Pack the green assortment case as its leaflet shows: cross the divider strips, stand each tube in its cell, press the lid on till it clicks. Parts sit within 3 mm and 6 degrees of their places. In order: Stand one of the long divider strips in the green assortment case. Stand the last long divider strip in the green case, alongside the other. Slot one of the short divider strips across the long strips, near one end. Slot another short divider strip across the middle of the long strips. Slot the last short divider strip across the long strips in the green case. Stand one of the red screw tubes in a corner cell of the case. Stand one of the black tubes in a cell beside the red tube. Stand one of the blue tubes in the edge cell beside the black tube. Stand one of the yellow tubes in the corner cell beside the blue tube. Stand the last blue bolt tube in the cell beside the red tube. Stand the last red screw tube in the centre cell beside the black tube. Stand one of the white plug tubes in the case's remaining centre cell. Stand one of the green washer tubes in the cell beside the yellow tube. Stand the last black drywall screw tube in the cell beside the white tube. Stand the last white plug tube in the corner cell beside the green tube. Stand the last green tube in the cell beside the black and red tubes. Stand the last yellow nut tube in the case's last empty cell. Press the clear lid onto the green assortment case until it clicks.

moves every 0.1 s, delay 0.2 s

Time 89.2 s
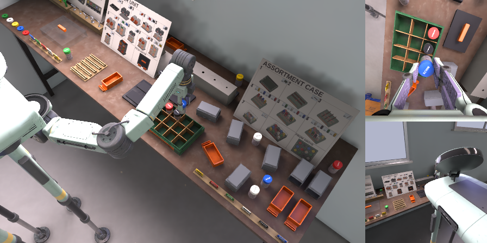C556 R504747438499600500542500591032e450706369

R501503499
hold
R500500500
R500501500
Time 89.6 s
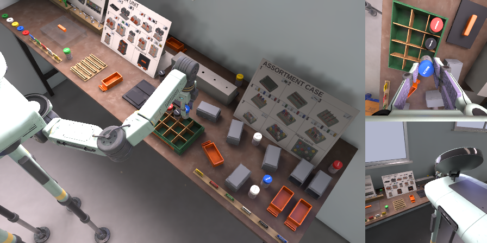C556 R506751435500600500542500591032e450708367

R499507500
R499514500
R500521501
R500525501
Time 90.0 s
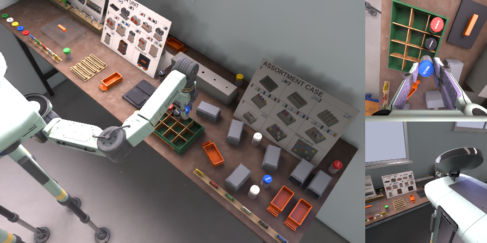C556 R506753435500600500542500591032e450709367

R500526501
R499525500
R500520500
R500514500
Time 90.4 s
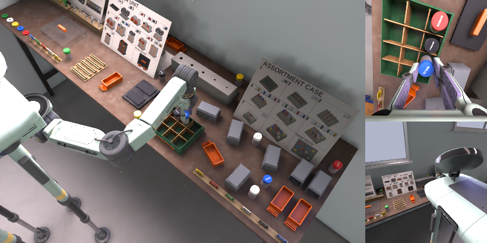C556 R506763436500600500542500591032e450713366

R500507500
hold
hold
hold
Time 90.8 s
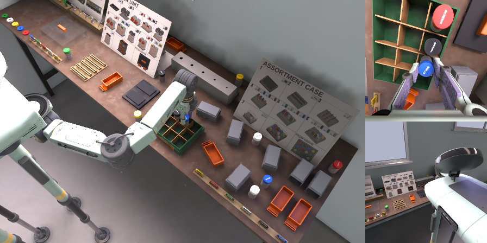C556 R506768436500600500542500591032e451717365

R500500500
R500501500
R500502499
R501503499500500500514
R501502500500500500510
hold
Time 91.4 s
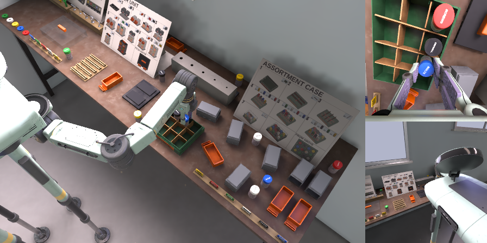C556 R506768436500600500542500591032e451717365

hold
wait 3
R499499500
R499496500
R500488499
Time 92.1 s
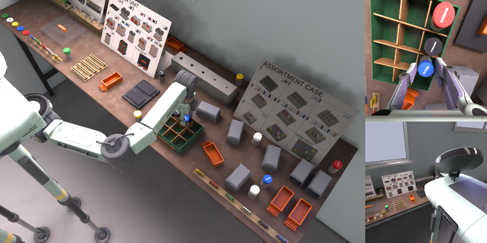C556 R506769436500600500542500591042e451717365

R501478499500500500514
R501467500
R501461501
R500465501
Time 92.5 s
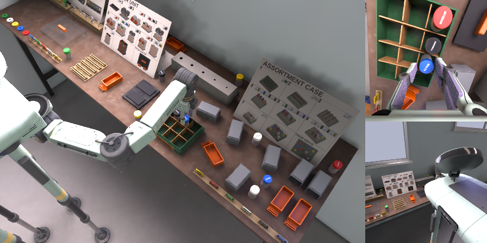C556 R506764435500600500542500591043e450715365

R499475500
R499487500
hold
hold
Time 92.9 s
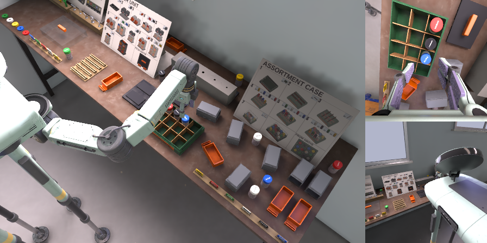C556 R506751436500600501542500591056e450708368

hold
R500500500 B500499500
B500497500
B501495500
B501492500
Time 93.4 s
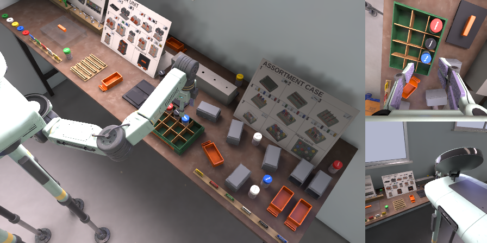C556 R506749436500600500542500591056e450708368

B502489500
B503486500
B504483500
B504480500
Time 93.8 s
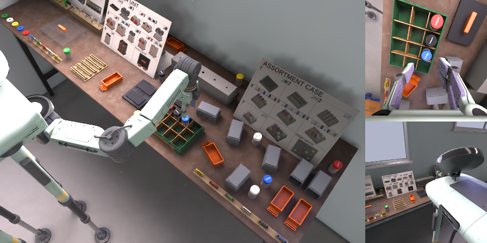C556 R509749434500600500542500591056e452708366

B504478500
B504476500
B505473500
B506470500
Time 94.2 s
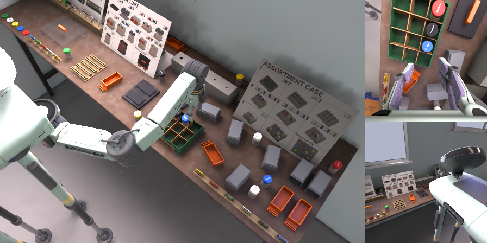C556 R516749430500600500542500591056e459708362

B506469500
B506467500
B507465500
B507462499
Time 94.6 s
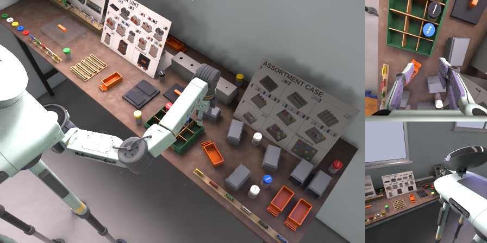C556 R526749424500600500542500591056e469708356

B508460499
B508459500
B508457500
B508456500
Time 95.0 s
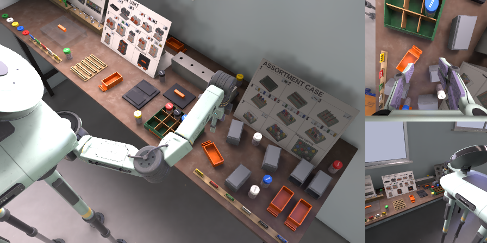C556 R540749416500600500543500590056e483708348

B509454500
B509454500
B509453500
B509453499
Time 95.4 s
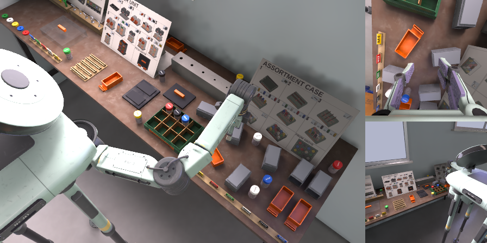C556 R555749407500600500543500590056e498708339

B509452499
B509452500
B509452500
B509452500
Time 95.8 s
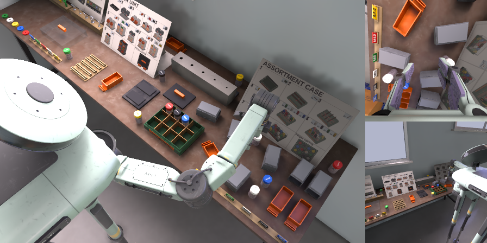C556 R573749396500600500543500590056e516708329

B510451500
B510451500
B509452500
B509453499
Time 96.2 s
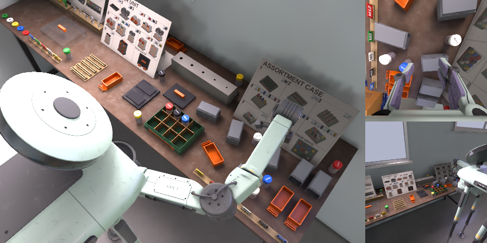C556 R590749386500600500543500590056e533708319

B509453499
B509454500
B508456500
B508458500
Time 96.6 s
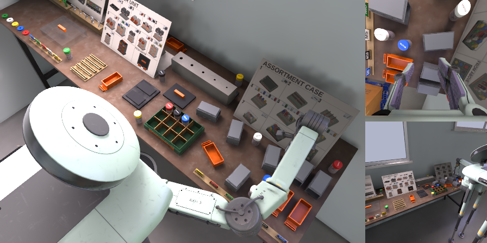C556 R607749376500600500543500590056e550708309

B508459500
B508460500
B507462499
B507464500
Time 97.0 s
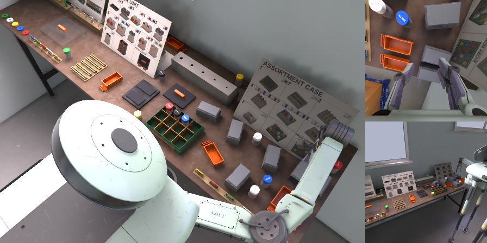C556 R623749367500600500543500590056e566708299

B506466500
B506468500
B506470500
B506473500
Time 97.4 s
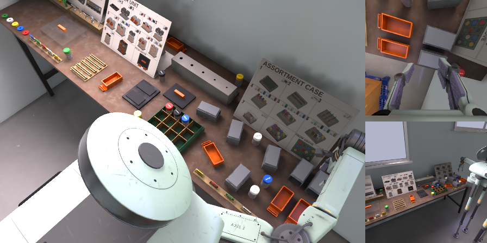C556 R636749359500600500543500590056e579708292

B505475500
B504477500
B503480500
B503483500
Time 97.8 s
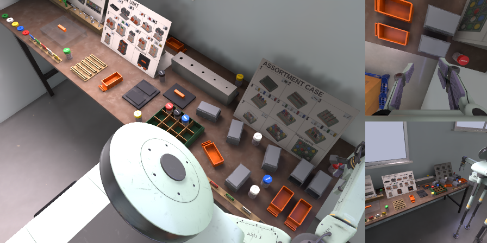C556 R646749353500600500543500590056e589708286

B503486499
B503489499
B502491500
B501494501
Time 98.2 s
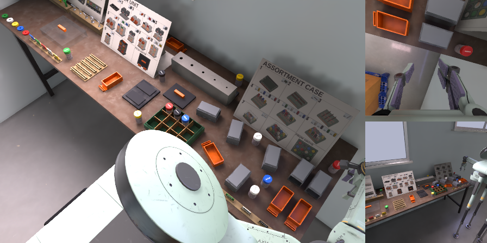C556 R653749349500600500543500590056e596708282

hold
hold
R499500501
R493500507500502501500
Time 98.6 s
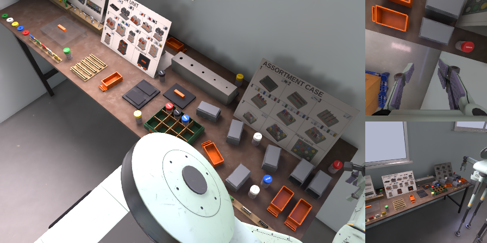C556 R655749348500600500543500590056e598708280

R484501514501505501500
R472500525501508502500
R463500533501511502500
R456500542502513503500
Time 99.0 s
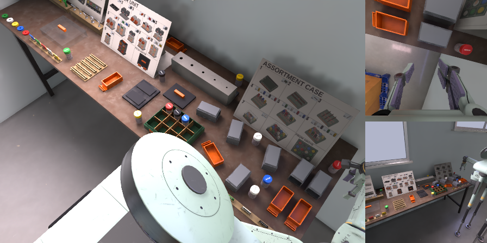C556 R652749351499600501546500589056e598708281

R452501545503514504500
R450500546503515504500
R450499546503515504500
R451498546503514503500
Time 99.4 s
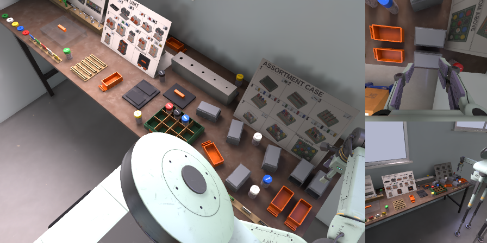C556 R635750366496600504560499580056e599706284

R450498548504514503500
R449499549504515503500
R450500548504515504500e506497529
R451499547504515503500e508503532
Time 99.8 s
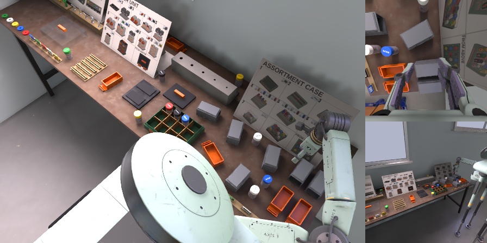C556 R614749385493599509575499566056e600703292

R451498548504515503500
R451498548505515502500e506505540
R452498547505514502500e504505541
R450500548505515502500
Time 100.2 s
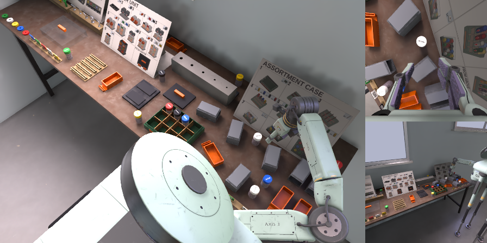C556 R593749404492599515588500548056e603702306

R451501548504515502500e497498547
R454502547504515501500e496504550
R456502551505516501500
R466501555506517501500e486497552
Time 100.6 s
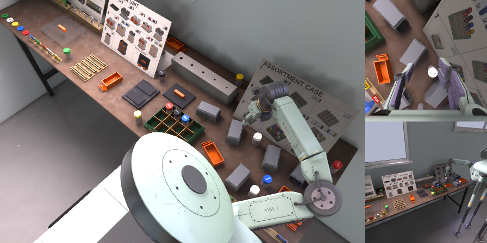C556 R573749423494597522596500529056e602701324

R474500560506517500500e484506556
R489500563506517500500e482508553
R501501564505517500500e478504549
R513499565506517499500e476502545
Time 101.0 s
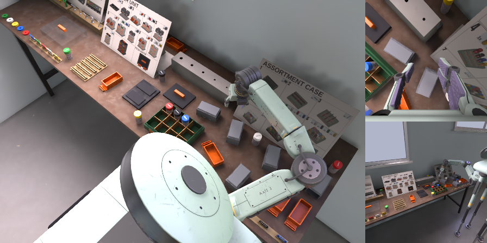C556 R558749445498596529600500506056e597703347

R522500563506516499500
R528500563505516499500
R529501560505515498500
R526505555505514497500
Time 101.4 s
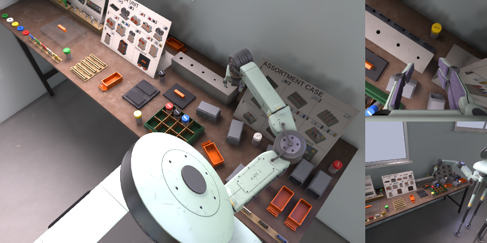C556 R560749472506594534598500483056e587704366

R524510548505513497500
R517514534504510498500
R510515521503507498500
R506510510
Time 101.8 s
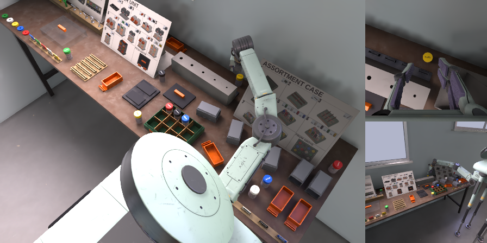C556 R570751494514592537593500464056e572709383

hold
hold
hold
hold
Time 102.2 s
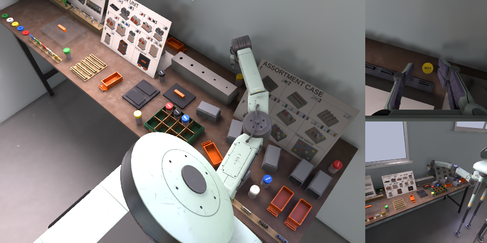C556 R572755500518591538591500458056e568712387

hold
R501500500500501500500
R501500500
R501500500
hold
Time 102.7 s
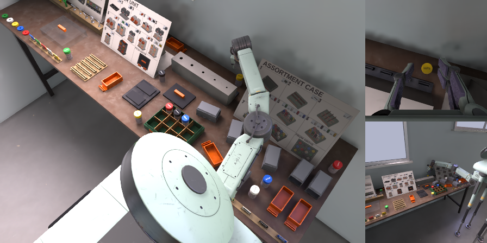C556 R572755500518591538590500457056e568712387

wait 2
R500509498
R500517497
R501524497
R501525499500500500470
